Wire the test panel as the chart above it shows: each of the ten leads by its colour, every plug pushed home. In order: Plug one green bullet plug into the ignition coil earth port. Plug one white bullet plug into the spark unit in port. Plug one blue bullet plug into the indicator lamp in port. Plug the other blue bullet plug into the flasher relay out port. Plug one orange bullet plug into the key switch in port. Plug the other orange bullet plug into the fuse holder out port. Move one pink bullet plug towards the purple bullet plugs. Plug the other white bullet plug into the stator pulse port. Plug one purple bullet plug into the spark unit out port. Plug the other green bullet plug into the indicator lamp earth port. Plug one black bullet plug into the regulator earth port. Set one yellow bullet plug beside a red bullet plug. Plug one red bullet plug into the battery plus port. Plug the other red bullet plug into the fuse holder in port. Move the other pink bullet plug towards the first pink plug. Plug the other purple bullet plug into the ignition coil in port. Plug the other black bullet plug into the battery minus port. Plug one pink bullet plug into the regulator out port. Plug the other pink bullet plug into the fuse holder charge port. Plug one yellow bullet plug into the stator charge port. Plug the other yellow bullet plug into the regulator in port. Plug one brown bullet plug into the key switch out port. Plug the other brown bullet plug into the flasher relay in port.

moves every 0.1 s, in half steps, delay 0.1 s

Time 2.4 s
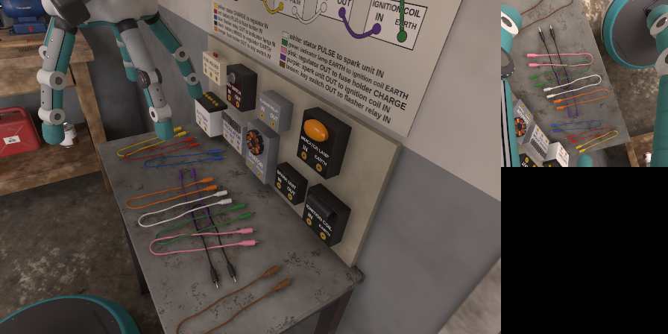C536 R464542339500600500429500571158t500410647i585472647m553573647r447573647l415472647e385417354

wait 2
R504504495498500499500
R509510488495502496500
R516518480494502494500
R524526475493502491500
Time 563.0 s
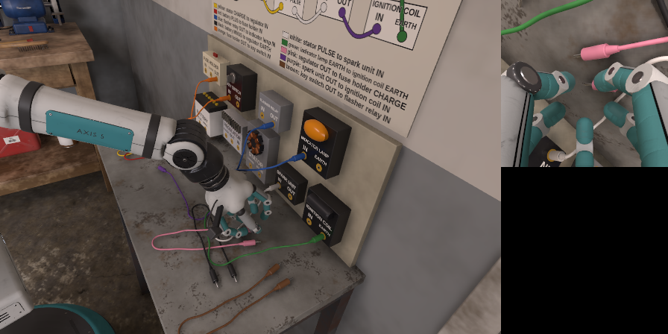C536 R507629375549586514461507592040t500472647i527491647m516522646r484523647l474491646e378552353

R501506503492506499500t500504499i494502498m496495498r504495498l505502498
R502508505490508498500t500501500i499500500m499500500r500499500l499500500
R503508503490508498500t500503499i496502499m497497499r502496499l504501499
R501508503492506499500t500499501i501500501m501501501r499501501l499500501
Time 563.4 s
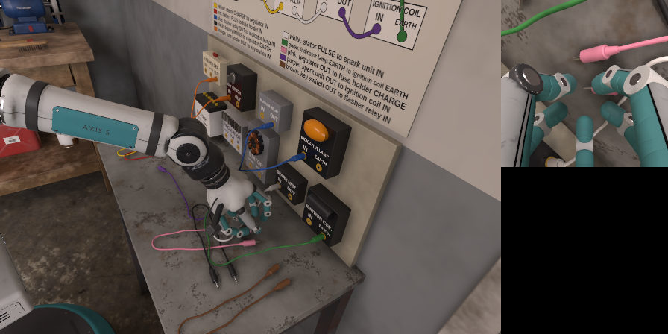C536 R508631376551586507465513593034t500475646i524492646m514520646r485520646l475492646e378553354

R500508500l500500501
R500508500498500499500
R498508499
R498506499
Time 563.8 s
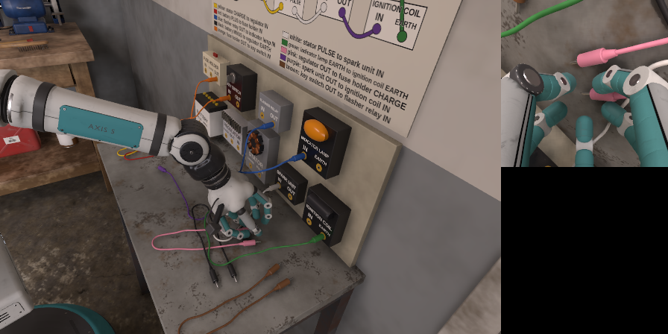C536 R508633376551586503467516593036t500474647i524492647m515521646r485521647l475492647e379553355

R498504499
R498504499
R501506498
R501506498i502500501m502501501
hold
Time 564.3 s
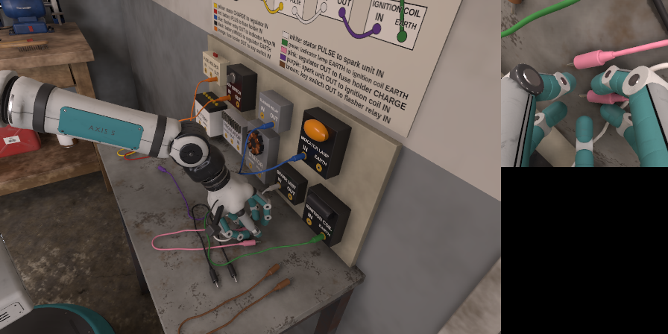C536 R508634376551586504467516593035t500474647i523492646m514520646r485521647l475492647e380553355

Ri503500501m503502501
Ri504500501
hold
Rt500502500i502500502m502501502r501499500l501500500
Rt500506500i498501501m499497501r503496500l505501500
R500506500t500509500i494502501m497494501r505493500l508502500
Rt500506500i491503501m495492501r506492500l510503500
Rt500506500i497502501m498496501r503496500l505502500
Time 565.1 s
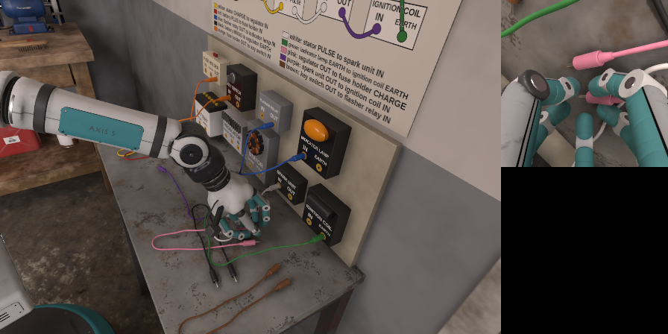C536 R508634376551586504467516593024t500481647i518493646m511516646r488516647l480493647e380553355

Rt500502499i500502500m501499500r501499499l502501499
Rt500506498i495504497m498494497r504495497l506502497
Rt500508496i490506494m495490494r507491494l510503494
Rt500509496i488506493m494488493r507490494l512504494
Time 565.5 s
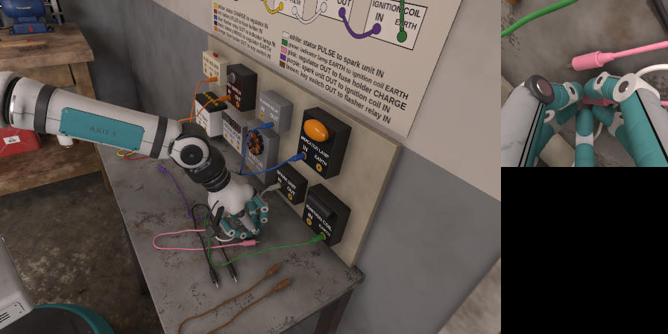C536 R508634376551586504467516593013t500486646i515492646m507515646r492511645l487496645e380553355

hold
R499498497l507502496
hold
hold
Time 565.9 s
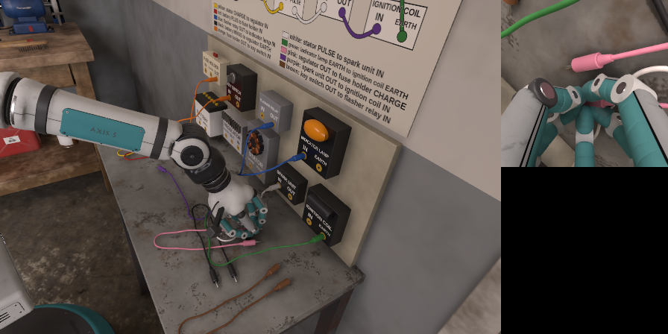C536 R508635376551586504467516593007t500490645i512492645m505514645r494508643l490497644e380553355

R493490495503500499500t500502499i495505497m499492497r502497499l503501499
R488480491504498499500t500504498i492506495m497490495r503495497l506502497
R485470484504498499500m497489494r504494496l507502496
R483464477506500500500t500505497i491507495
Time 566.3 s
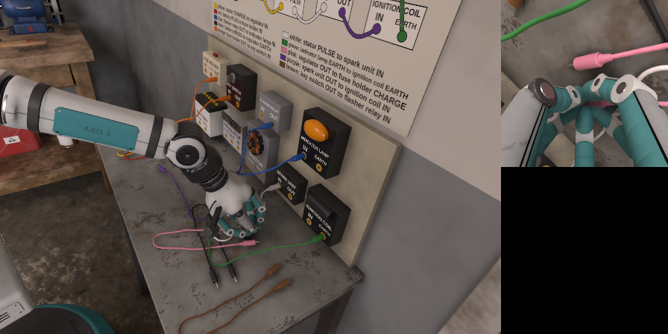C536 R507632375551586506466514593008t500489645i512492645m505514645r494508644l490497644e378553355

R481462470506500500500
R482464466504498499500
R482466466
R481468470502498501500
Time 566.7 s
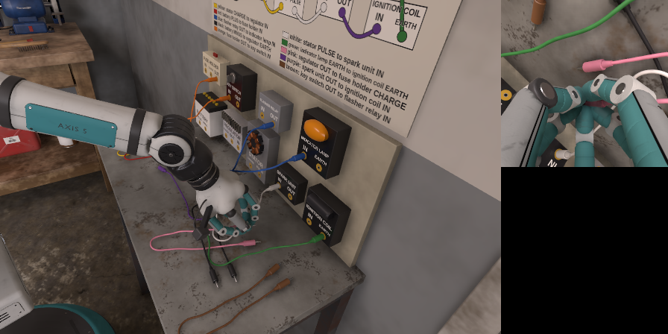C536 R503624369551585509466511593007t500490645i512492645m505514645r495508644l490496644e372551352

R475468480501496503500
R467466492499492502500
R462464499497490501500
R462464499497490503500
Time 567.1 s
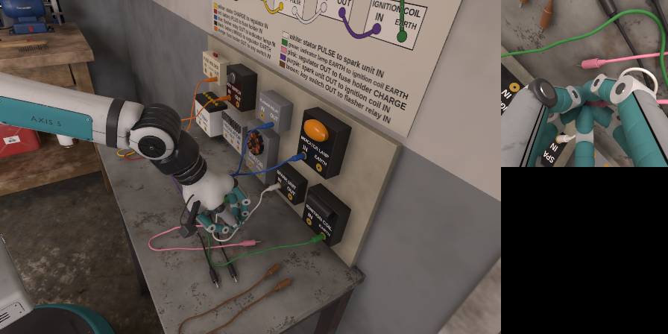C536 R497617365550586512461510592007t500490645i512492645m505514645r495508644l490496644e366549350

R463464497497490503500
R465466498497490503500
R466470505497488503500
R467476516497486501500
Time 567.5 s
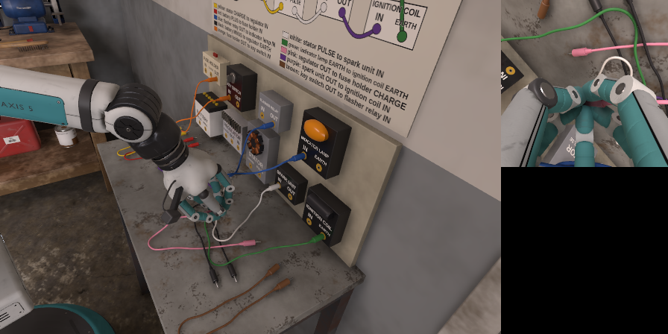C536 R489610365548587513454512588007t500490645i512492645m505514645r495508644l490496644e359548350

R467484526497486501500
R467490533497484501500
R468494535497482503500
R468494535497482503500
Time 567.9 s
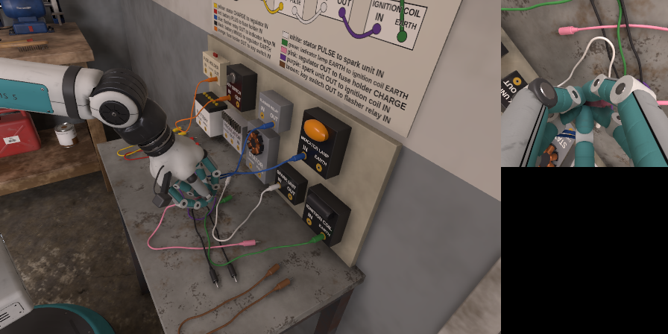C536 R482607372545588517444513582007t500490645i512492645m505514645r495508644l490496644e353547350

R468496535497484501500
R468496535497484501500
R468498535499482502500
R470506532499482502500
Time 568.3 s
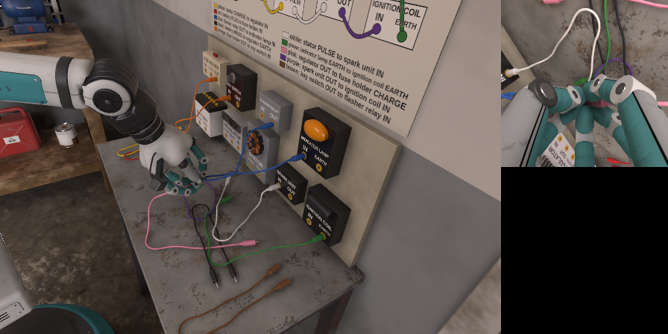C536 R475606380542589520434514574007t500490645i512492645m505514645r495508644l490496644e349547349

R470516530500482500500
R471524528500482500500
R470526525500482500500
R469524527500480500500
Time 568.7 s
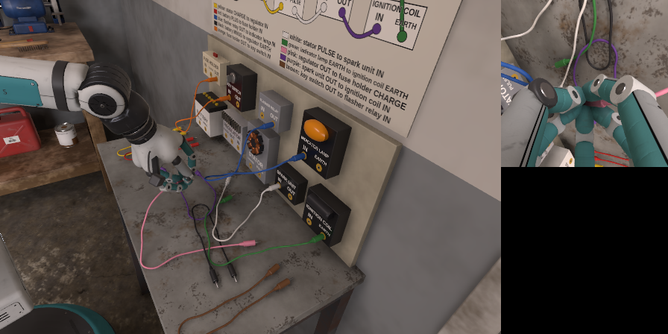C536 R468611387538589525424515564007t500490645i512492645m505514645r495508644l490496644e346547349

R472524526500480500500
R472526526502482501500
R470528525502482501500
R470530523500482500500
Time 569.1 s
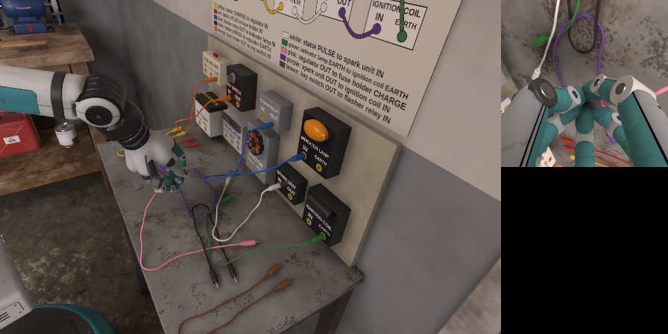C536 R462616393534589531416514552007t500490645i512492645m505514645r495508644l490496644e343547348

R477536517500484500500
R481540512502484501500
R483538511503486499500
R484532509503488499500
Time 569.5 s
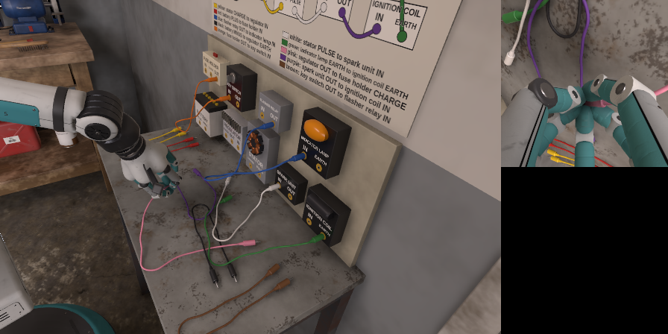C536 R457625397531588535410515542007t500490645i512492645m505514645r495508644l490496644e342547348

R487522508502492501500
R490514505500494500500
R495506502
R498502499
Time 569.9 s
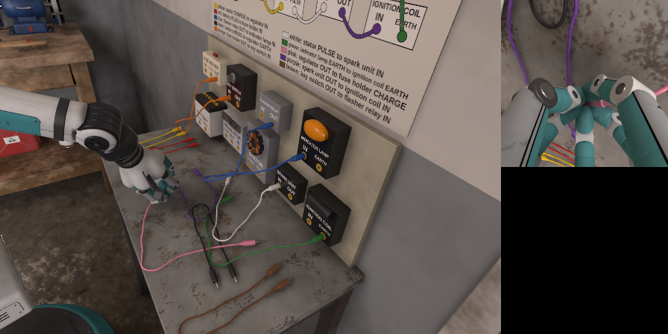C536 R454629399529588537408515536007t500490645i512492645m505514645r495508644l490496644e342547347

hold
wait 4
R503500499
hold
hold
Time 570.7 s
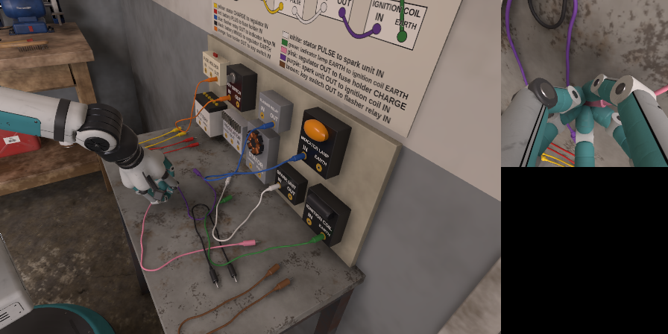C536 R454630399529588537408515536007t500490645i512492645m505514645r495508644l490496644e342547347

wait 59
R500500500
R499504502500498500500
R498508506502496501500
R497510508503496499500
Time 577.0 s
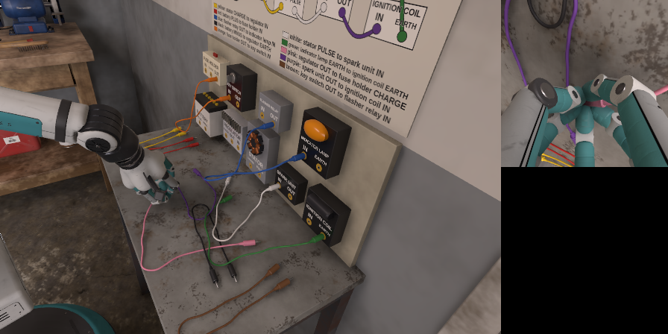C536 R454630399528588538408515535007t500490645i512492645m505514645r495508644l490496644e342547348

R497510508
R497508508501498498500
R498508506503498499500
R499510504503498499500
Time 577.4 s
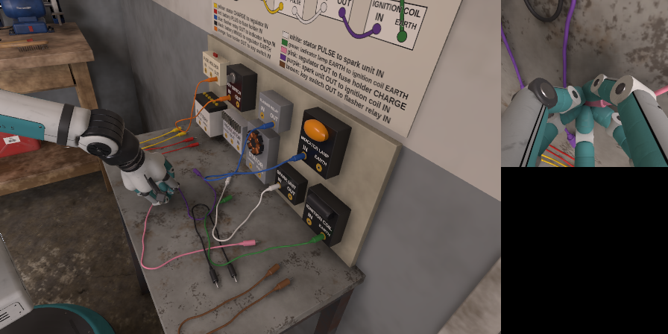C536 R453633401529587539407515533007t500490645i512492645m505514645r495508644l490496644e343547348

R499508504503498499500
R499504504
hold
hold
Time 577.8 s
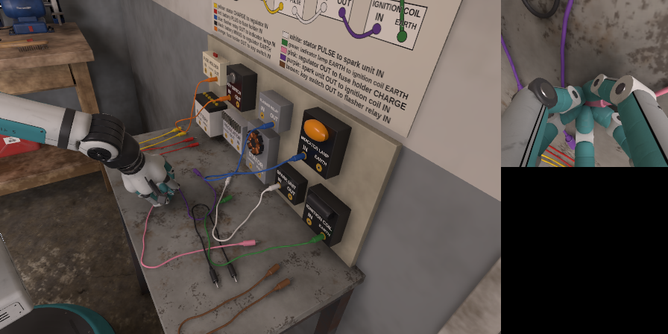C536 R453634402529587541407515533007t500490645i512492645m505514645r495508644l490496644e344547348

hold
R499496497i491506494
R499492497t500502498i494505496m498492496r502497498l504502497
R501486498t500495501i502503500m503499500r497504502l496499501
R501482498500502500500t500494502i503502501m504500501r496505503l494498502
R498474499502506501500t500492502i507502501m506503501r494508503l491498503
